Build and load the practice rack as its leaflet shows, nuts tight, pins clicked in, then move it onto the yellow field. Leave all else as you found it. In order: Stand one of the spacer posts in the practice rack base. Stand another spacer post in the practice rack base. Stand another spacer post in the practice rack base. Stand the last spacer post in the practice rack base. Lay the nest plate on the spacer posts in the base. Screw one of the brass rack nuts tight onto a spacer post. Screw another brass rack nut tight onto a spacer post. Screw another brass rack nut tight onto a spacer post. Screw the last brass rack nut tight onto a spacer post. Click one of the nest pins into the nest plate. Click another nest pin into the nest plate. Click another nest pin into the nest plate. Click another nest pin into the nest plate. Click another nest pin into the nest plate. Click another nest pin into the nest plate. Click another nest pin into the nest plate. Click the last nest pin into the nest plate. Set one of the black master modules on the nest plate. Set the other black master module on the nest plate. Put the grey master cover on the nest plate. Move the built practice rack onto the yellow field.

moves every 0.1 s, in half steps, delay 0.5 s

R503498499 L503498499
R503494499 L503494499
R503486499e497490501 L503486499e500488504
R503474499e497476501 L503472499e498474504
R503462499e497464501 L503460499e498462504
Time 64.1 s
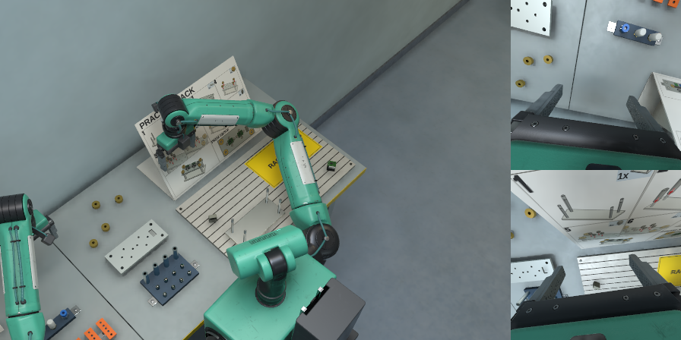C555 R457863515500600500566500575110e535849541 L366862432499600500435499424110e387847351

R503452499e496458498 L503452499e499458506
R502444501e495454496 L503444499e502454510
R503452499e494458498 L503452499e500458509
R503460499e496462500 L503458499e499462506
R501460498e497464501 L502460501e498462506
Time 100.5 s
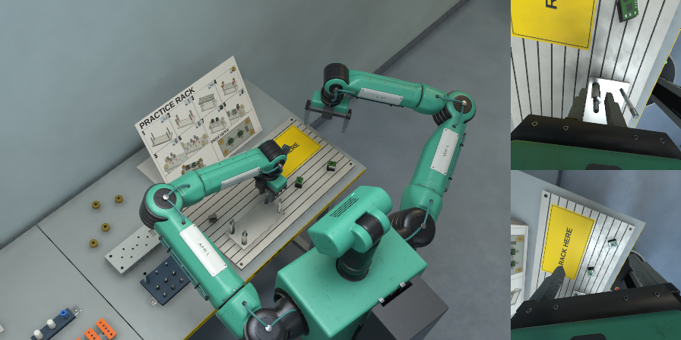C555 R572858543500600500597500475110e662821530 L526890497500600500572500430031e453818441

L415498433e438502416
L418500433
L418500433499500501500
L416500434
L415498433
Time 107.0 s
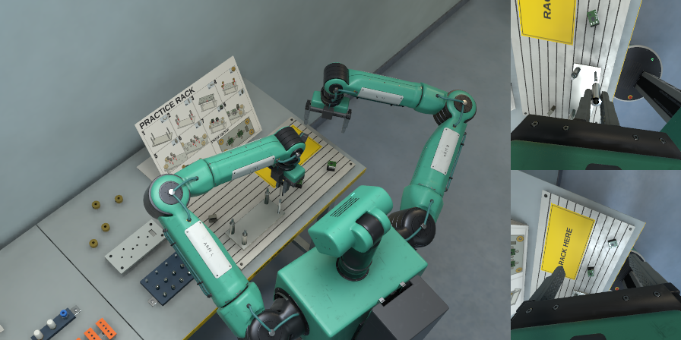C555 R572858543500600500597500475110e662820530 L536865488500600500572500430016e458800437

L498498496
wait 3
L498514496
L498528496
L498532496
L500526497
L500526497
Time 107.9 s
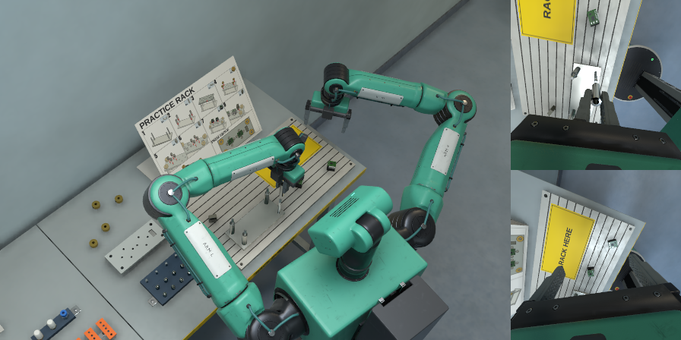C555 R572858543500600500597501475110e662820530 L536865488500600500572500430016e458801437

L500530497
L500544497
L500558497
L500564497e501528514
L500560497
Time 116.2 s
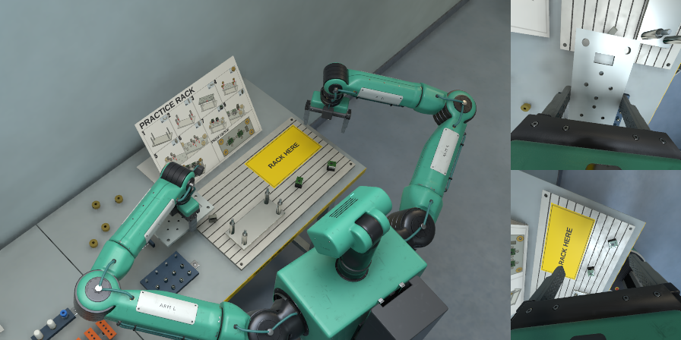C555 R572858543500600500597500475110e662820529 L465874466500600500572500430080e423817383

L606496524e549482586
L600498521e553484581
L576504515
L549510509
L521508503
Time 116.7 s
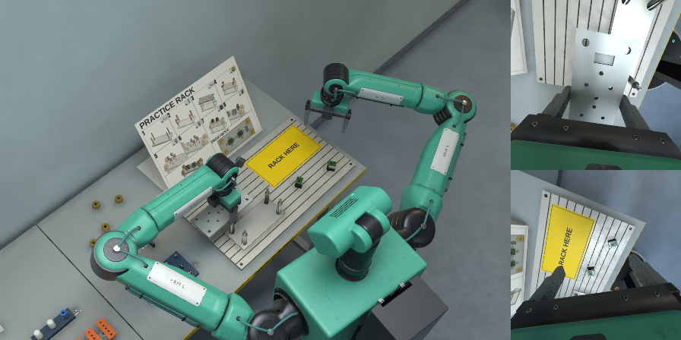C555 R572858543500600500597500475110e662820529 L494874473500600500572500430080e431810405

hold
hold
hold
hold
hold
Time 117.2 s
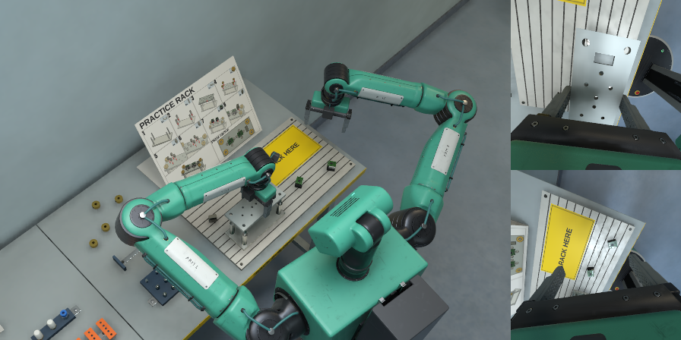C555 R572858543499600500597501475110e662820530 L517876478500600500572500430080e442807424

hold
L498496496
hold
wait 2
L500510497
L498522496
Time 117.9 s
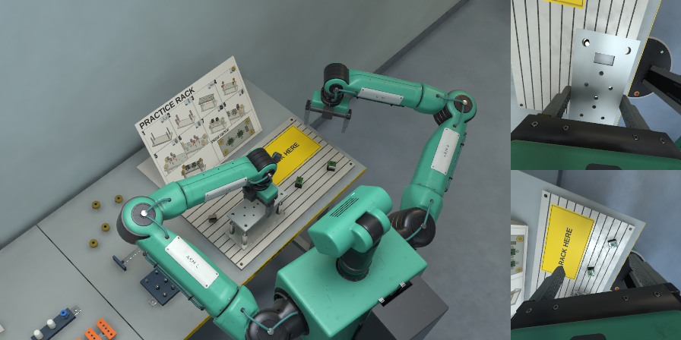C555 R572858543500600500597501475110e662820529 L518876479500600500572500430080e443807424

L498524496499500499500
L500518497
L499520499
L500522497
L500520497
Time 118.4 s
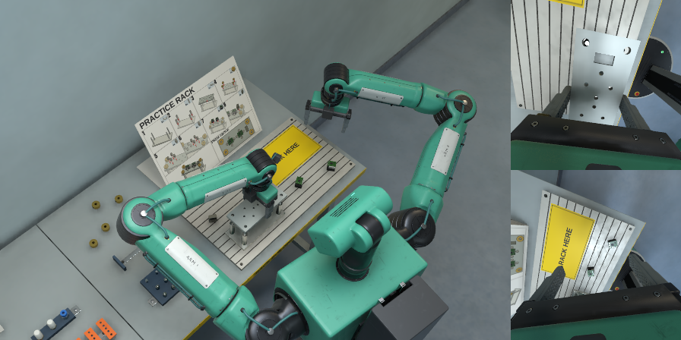C555 R572858543499600500597501475110e662820529 L518878478500600500572500430080e443808424

L500516497
L500508497
hold
hold
L500496497500500500500
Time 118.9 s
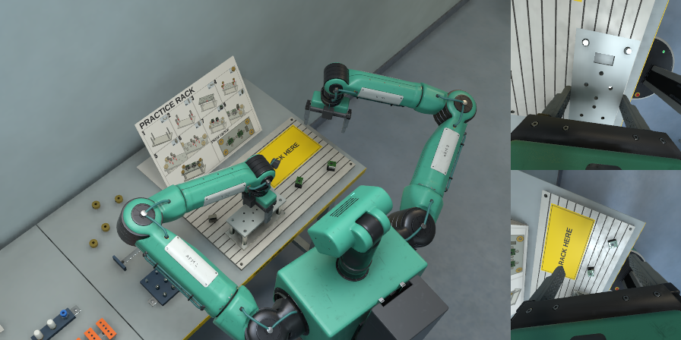C555 R572858543500600500597501475110e662820529 L517885478501600499572499430080e442812426

hold
hold
hold
L500498497500500500518
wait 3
L500492497
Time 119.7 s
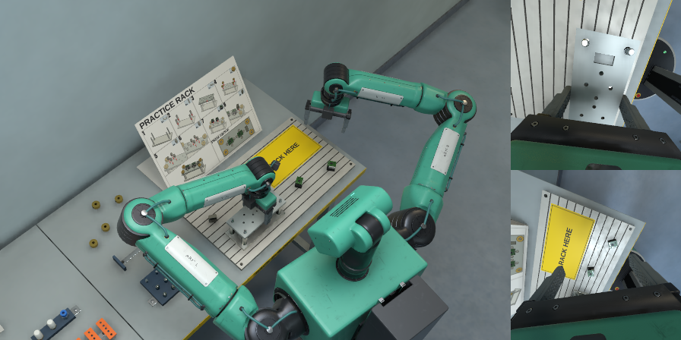C555 R572858543500600500597500475110e662820529 L517887478500600499572499430080e442813427

L500472497
L497446497
L490420499501500501500
L473416503501500501460
L441436508500500500460
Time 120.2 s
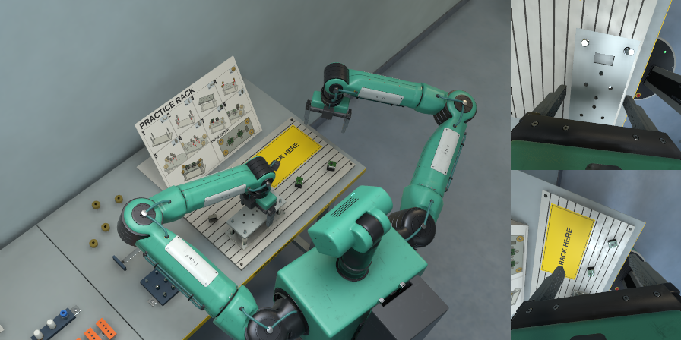C555 R572858543500600500597501475110e662820529 L517887478500600499572499430098e442813427

L411464514500500500460
L397486517500500500475e465512452
L395498517e470516456
L395500517e471520460
L396500516e474524466
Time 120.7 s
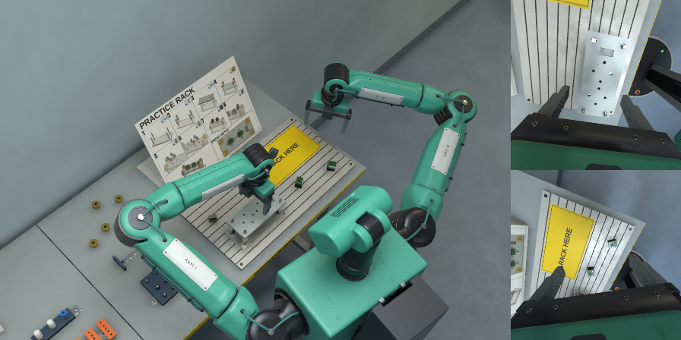C555 R572858543499600500597501475110e662820530 L513870479500600500572500430078e442806422

L397498517e480518471
L396500519
L396500519
L396500516
L396498516
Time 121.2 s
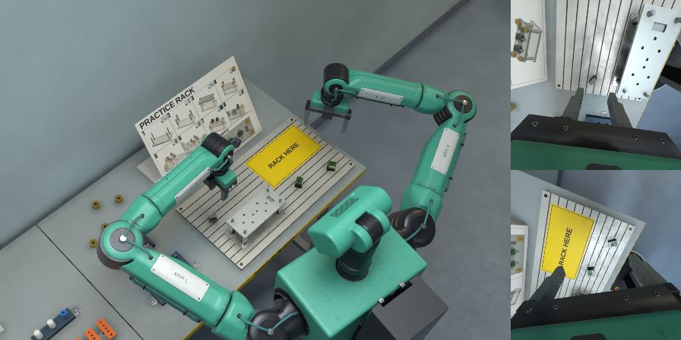C555 R572858543499600500597501475110e662820529 L485867485500600500572500430042e433810409

L397498517
L397500517
L397498517e500508508
L396498519e503506514
L398498520e507508522
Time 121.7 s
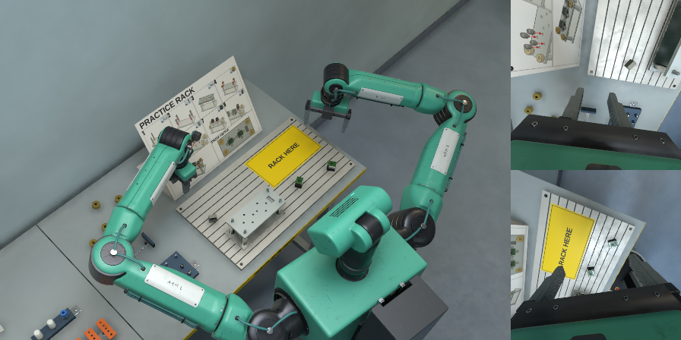C555 R572858543500600500597501475110e662820529 L457867490500600500572500430042e428815402

L399500519
L403512517
L419538515
L442560510
L472570504
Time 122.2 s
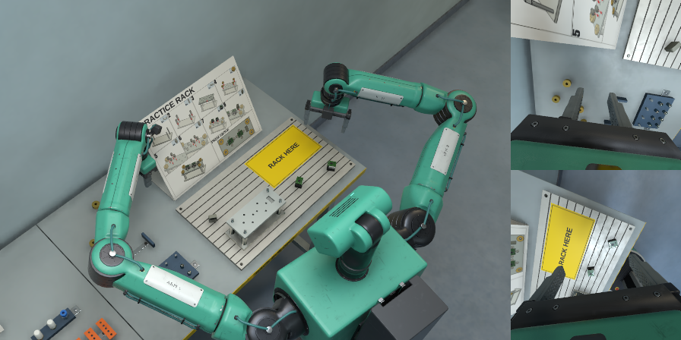C555 R572858543500600500597501475110e662820529 L428867496500600500572499430042e427818402

L494572500
L501570499
L503564497
L503556497
L501544499
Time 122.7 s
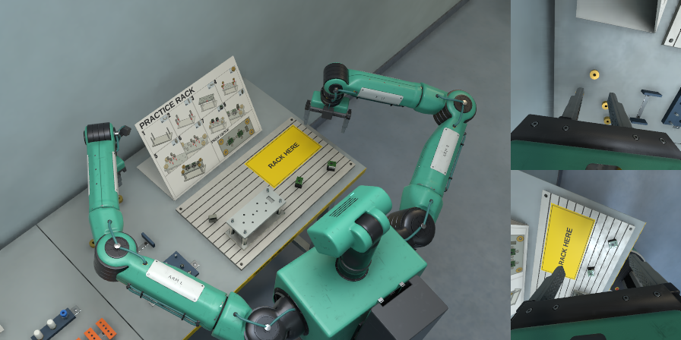C555 R572858543500600500597500475110e662820529 L407877500500600500572499430042e428824408

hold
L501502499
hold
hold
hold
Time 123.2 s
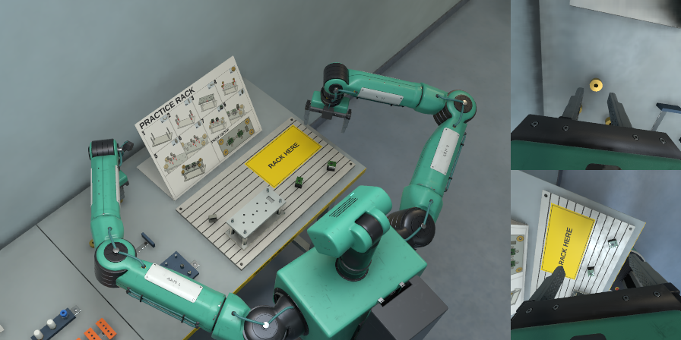C555 R572858543500600500597500475110e662820529 L407894500500600500572500430042e427832409

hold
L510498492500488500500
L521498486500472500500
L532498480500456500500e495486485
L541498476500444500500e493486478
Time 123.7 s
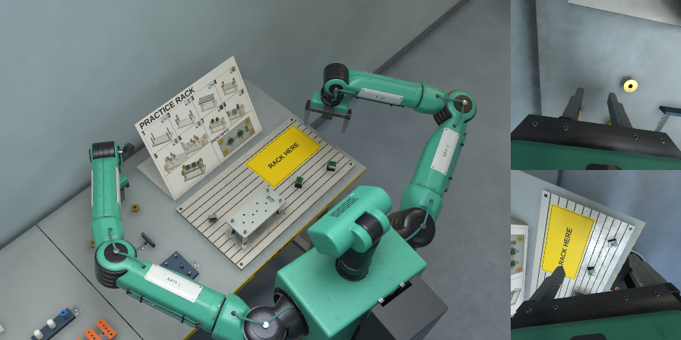C555 R572858543500600500597500475110e662820529 L407896500500600500572500430042e427834409

L546496474500438500500
L546498474500440500500
L536498479500452500500
L525498485500466500500
L511498491500482500500
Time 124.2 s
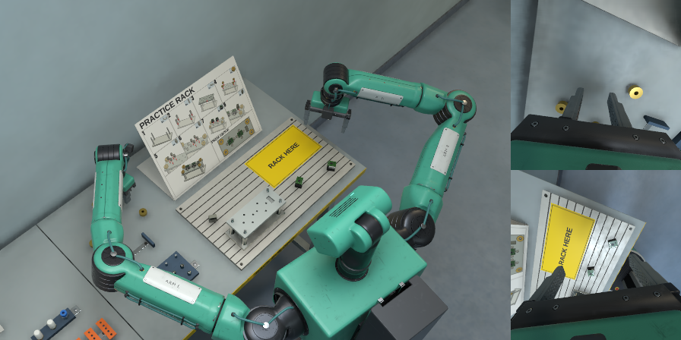C555 R572858543500600500597500475110e662820529 L412896497500600500587500450042e426832406

hold
hold
hold
L515498489500492500500
L529498483500482500500
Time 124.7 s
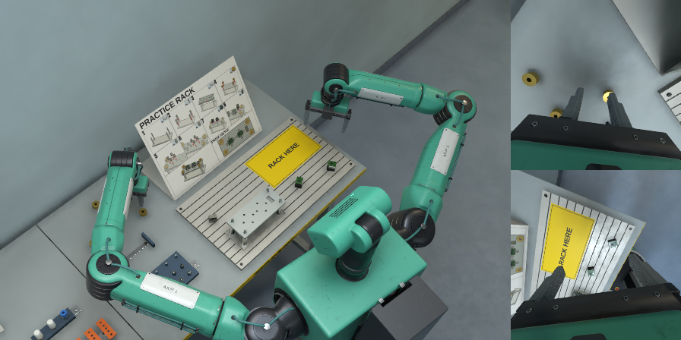C555 R572858543500600500597500475110e662820529 L421896492499600500600501492042e424830399

L532498480500478500500
L530498482499478499500
L519498488499486499500
hold
hold
hold
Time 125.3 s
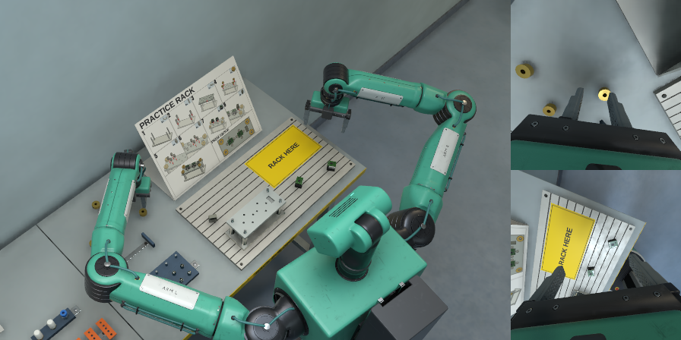C555 R572858543500600500597500475110e662820529 L424896490499600500600501500042e423829397

L500516497
L500532497
L499538499
L500534500
L501520499
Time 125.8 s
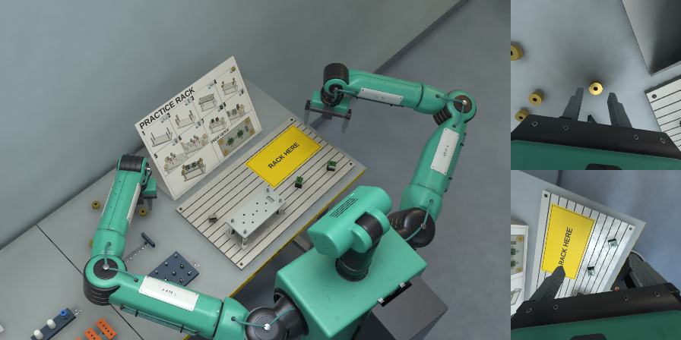C555 R572858543500600500597500475110e662820529 L428896488500600499599500510042e423829396

hold
hold
L500498497501500501460
L500500497501500501460
L501498499500500500460
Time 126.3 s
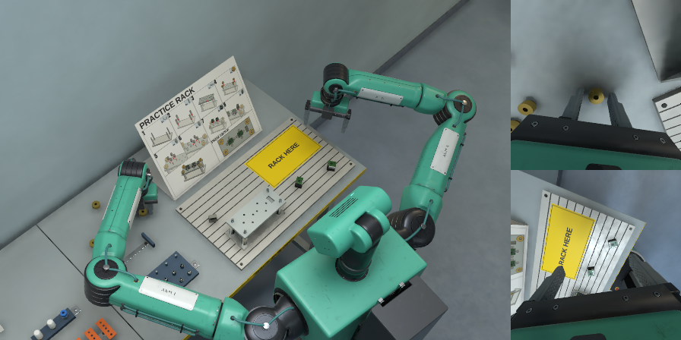C555 R572858543500600500597500475110e662820529 L428904488500600499600500510042e422832396

L501498499500500500475
L501494499
L500476497e503484503
L501450499
L501422499
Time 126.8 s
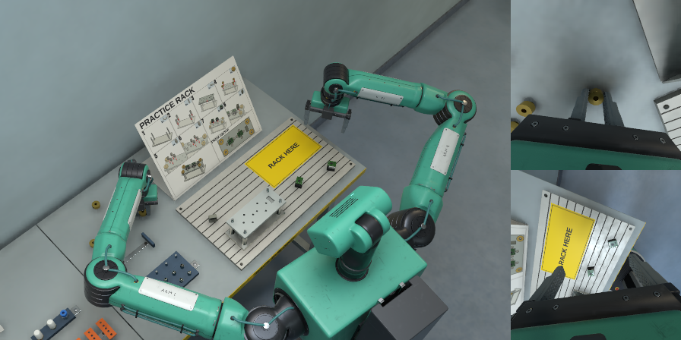C555 R572858543500600500597500475110e662820529 L428905488499600500600501510025e422833396

L501400499
L503390497
L511392497
L539414490
L570438480e507466493
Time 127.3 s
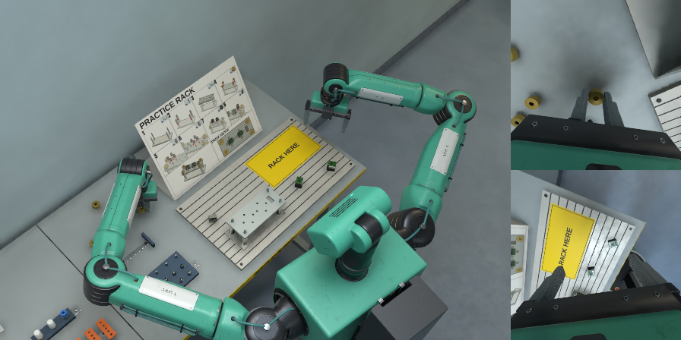C555 R572858543500600500597500475110e662820529 L428897488499600500600501510025e423829396

L589466473e504476493
L601488470500500497500e503486497
L606498470e504488501
L608500471
L608498471
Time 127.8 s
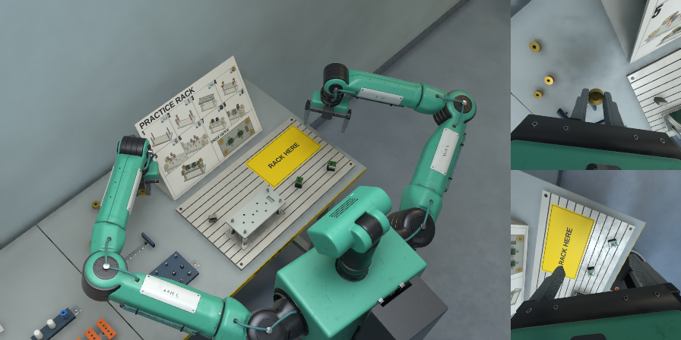C555 R572858543500600500597500475110e662820529 L434872487499600500600501510025e424819394

L606498470
L606498470
L606498470e517478532
L606498470
L601500473
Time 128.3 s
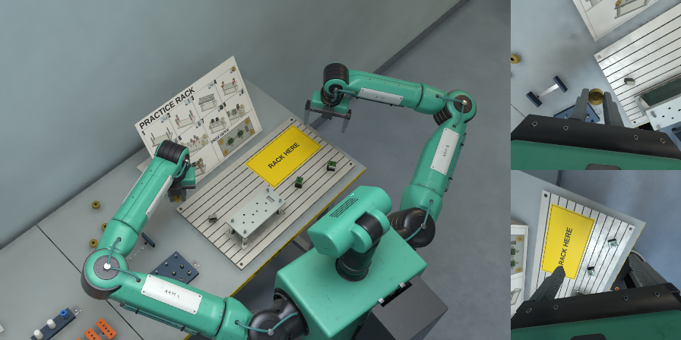C555 R572858543500600500597500475110e662820529 L461869479500600500600500510025e425814392

L578508480
L552512485
L525508490
hold
hold
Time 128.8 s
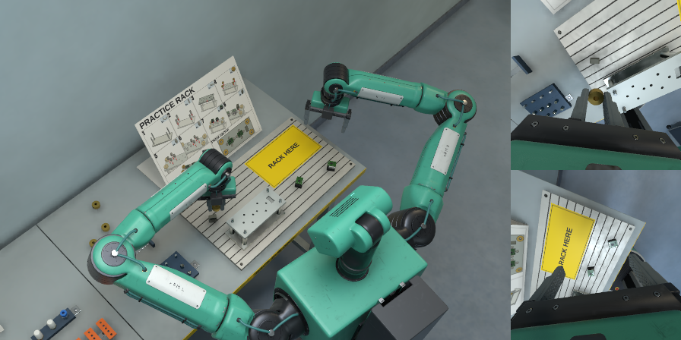C555 R572858543500600500597500475110e662820530 L490869471500600500600500510025e429808399

hold
L499514499
L499528499
L497532497
L499530499
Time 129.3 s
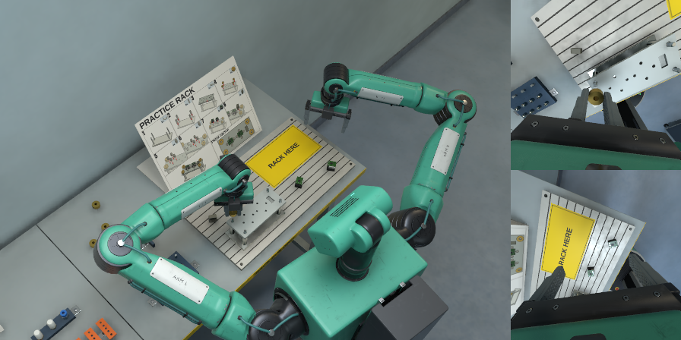C555 R572858543500600500597500475110e662820530 L499871469500600500600500510025e432807405

L500524497
L501516496
L500514497e502502504
L500512497
L500506497
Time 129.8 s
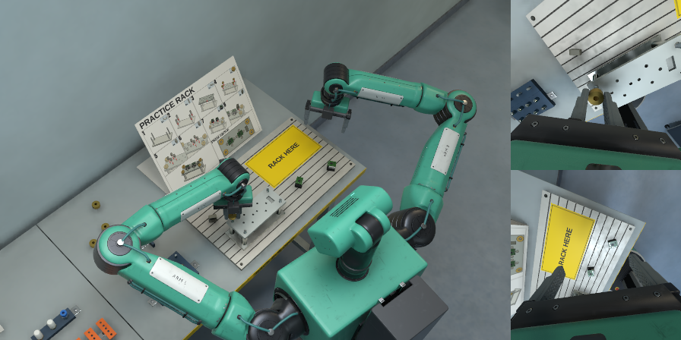C555 R572858543500600500597501475110e662820529 L499877469500600500600500510025e431809406

hold
hold
L499502499500542500500
L499502499500584500500
L499502499501598499500e494522503
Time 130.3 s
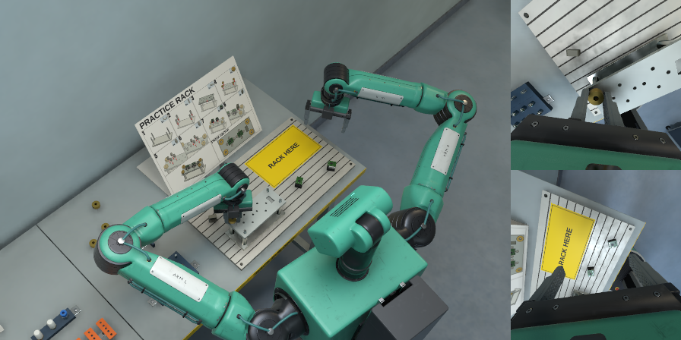C555 R572858543500600500597501475110e662820529 L499882469500600500600500510025e431811407

L499502499501600499500
L499502499501602499500
L499502499501602499500
L500502500501600499500e497522506
L500502500501600499500
L500502500501600499500
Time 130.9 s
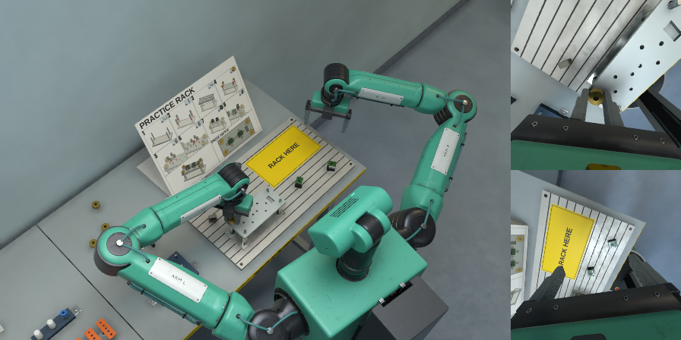C555 R572858543500600500597501475110e662820530 L499882469500600500592500462025e430814407

L500502500501602499500e497518503
L501502499501602499500
L501502499501600499500
L501502499501602499500
L501502499501602499500e499518504
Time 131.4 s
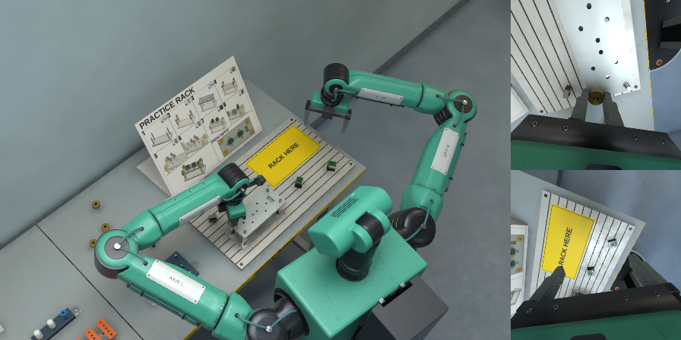C555 R572858543500600500597501475110e662820530 L499882469500600500523500403025e429819408

L501502499501600499500
L501502499501600499500
L501502499501602499500e499514501
L503502497501602499500
L501502496501600499500
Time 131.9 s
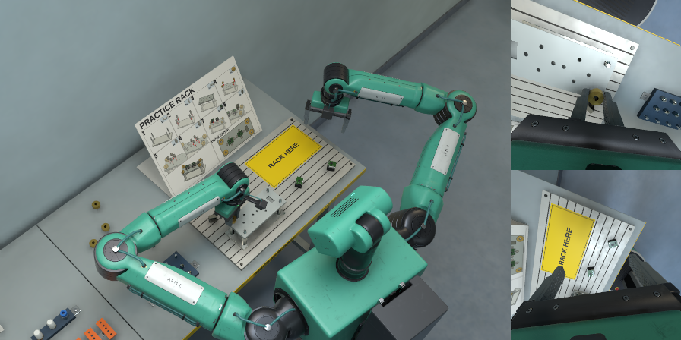C555 R572858543500600500597501475110e662820530 L499882469500600500435500424025e428824409

L501502496501594499500
L501502496500560500500
hold
hold
hold
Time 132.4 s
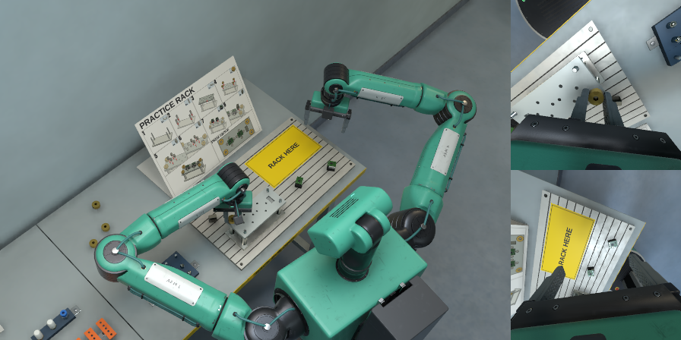C555 R572858543500600500597501475110e662820529 L499882469500600500400500509025e428828409

L500498497
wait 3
L500500497500492500514
L500502497500478500510
L500502497500444500500
L500500497500410500500
L500498497500396500500e501482496
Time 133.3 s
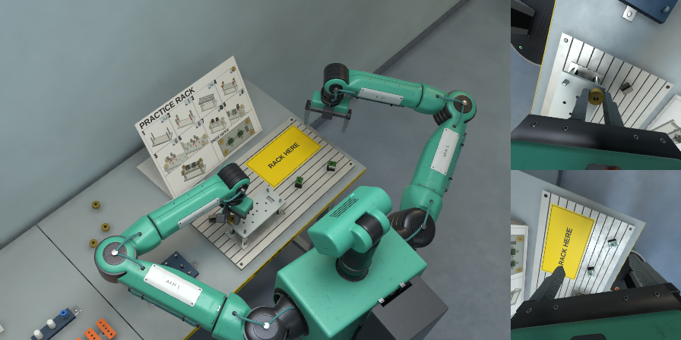C555 R572858543500600500597500475110e662820529 L499882469500600500414500551025e428830410

L500498497500392500500
L501498499500392500500
L501498499500392500500
L500498497500392500500e501486499
L500498497500392500500
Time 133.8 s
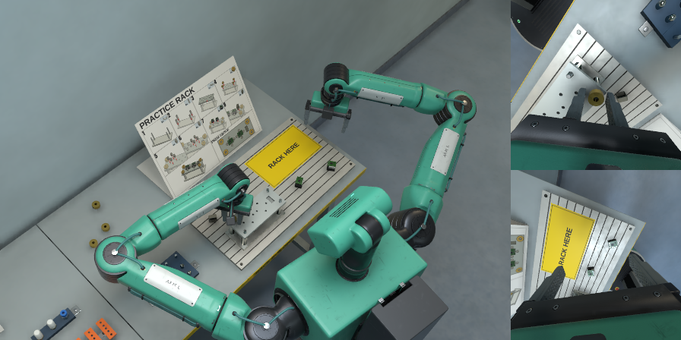C555 R572858543500600500597501475110e662820529 L499882469500600500401500513035e428830410

L500498497500392500500e503480497
L500500497500392500500
L500498497500392500500
L500498497500392500500e504482498
L500498497500392500500
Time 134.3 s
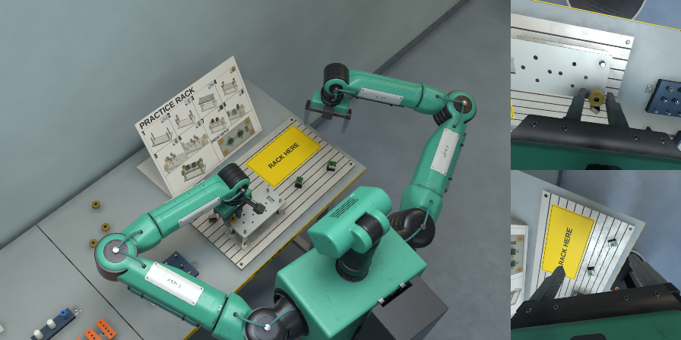C555 R572858543500600500597500475110e662820529 L499882469500600500437500422035e428825409

L500498497500392500500
L500500497500392500500e507478498
L500498497501392501500
L500498497499392501500
L501498499500392500500
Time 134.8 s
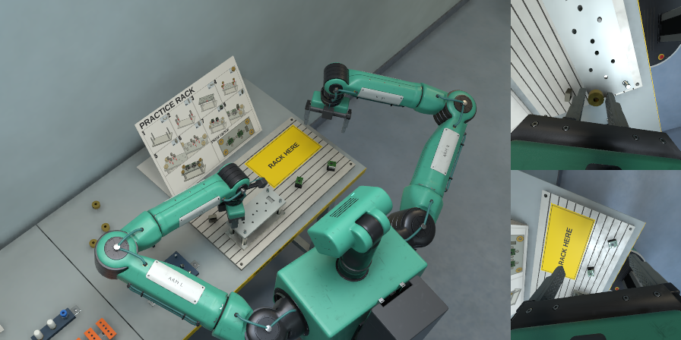C555 R572858543500600500597500475110e662820529 L499882469500600500534500406035e429820408

L501498499500392500500e508478500
L500498497500392500500
L500498497499392501500
L500498497499392501500e510476501
L500498497500392500500
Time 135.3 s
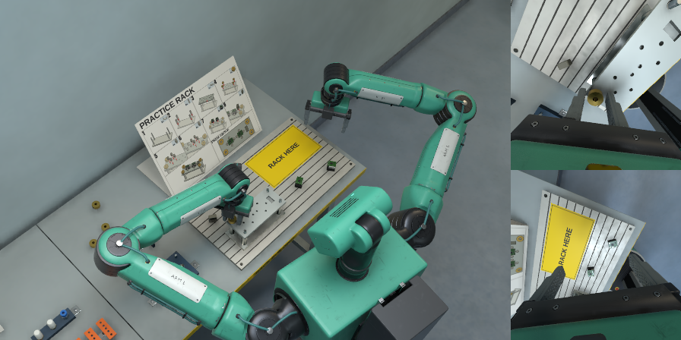C555 R572858543500600500597501475110e662820529 L499882469500600500598500480035e430814407

L500498497500392500500
L500500497500392500500e513472501
L499498499500400500500
L500498497500436500500
L500498497500476500466
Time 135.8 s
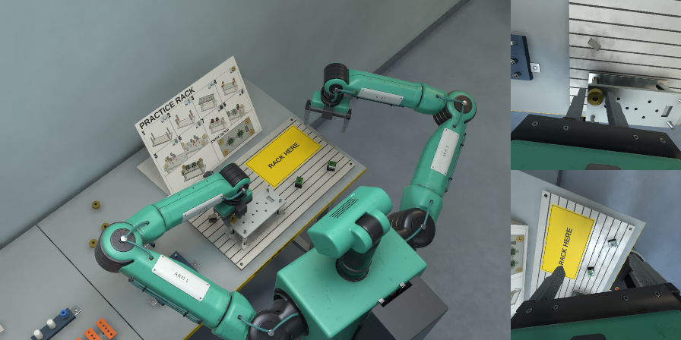C555 R572858543500600500597501475110e662820529 L499882469500600499568500573035e433808407

L500498497500502500500
L500498497500520500500
L500498497500556500500
L500498497500592500500
L500500497500608500500e490526505
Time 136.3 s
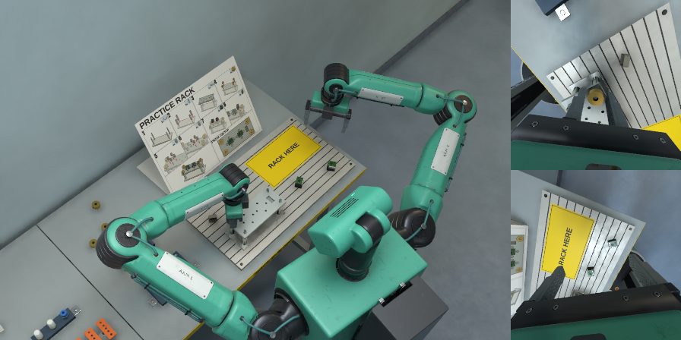C555 R572858543500600500597501475110e662820529 L499882469500600500486500599035e435801406

L499500499501610499500
L500500500501610499500
L500500500501610499500
L500500500503610500500e492524503
L501500499503610500500
